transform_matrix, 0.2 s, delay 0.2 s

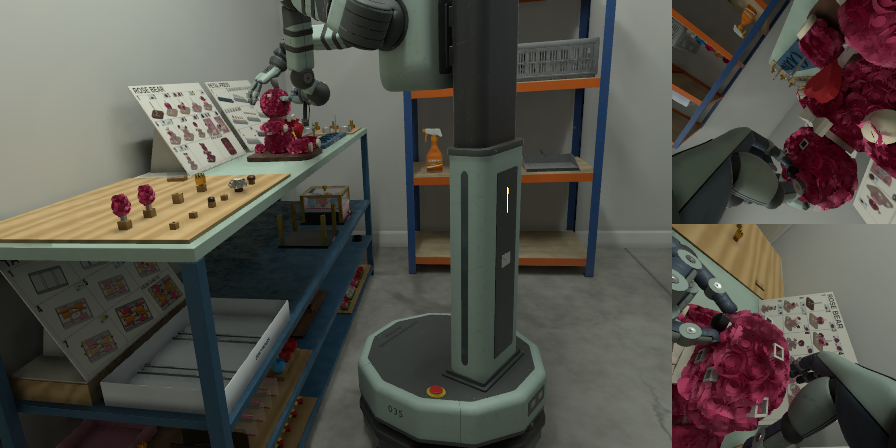R 693 16 968, 20 -4 -98, 22 98 0, 81, tips 12 -11 103, 18 89 104, 4 89 105, -11 90 102. L 585 22 975, 96 29 1, -29 96 0, 11, tips 12 -23 105, 13 -57 105, 5 -36 62, -8 -34 56. Base. Camera -676 1108 1026, 67 -68 -28, -72 -69 -7
right matrix: -0.955 0.216 0.202 0.693 0.213 0.976 -0.040 0.016 -0.206 0.005 -0.979 0.968; gripper: 0.081; thumb: 0.012 -0.011 0.103; index: 0.018 0.089 0.104; middle: 0.004 0.089 0.105; ring: -0.011 0.090 0.102
left matrix: 0.009 -0.287 0.958 0.585 0.004 0.958 0.287 0.022 -1.000 0.002 0.010 0.975; gripper: 0.011; thumb: 0.012 -0.023 0.105; index: 0.013 -0.057 0.105; middle: 0.005 -0.036 0.062; ring: -0.008 -0.034 0.056
base: 0.000 0.000 0.000

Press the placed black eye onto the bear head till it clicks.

right thumb: 0.013 -0.010 0.103
left matrix: 0.009 -0.288 0.958 0.586 0.005 0.958 0.288 0.022 -1.000 0.002 0.010 0.975; gripper: 0.006; thumb: 0.013 -0.023 0.105; index: 0.013 -0.047 0.105
